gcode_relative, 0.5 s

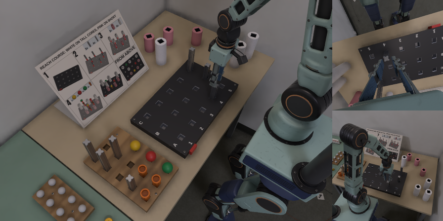R 330 -93 155, 2 0 -100, -1 100 0, 30. Camera 84 574 929, 33 -46 -82, -80 -59 0

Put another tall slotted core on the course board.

G91 G1 X29.4 Y90.2 Z53.6 A0.2 B0.4 C-0.1 S36.0
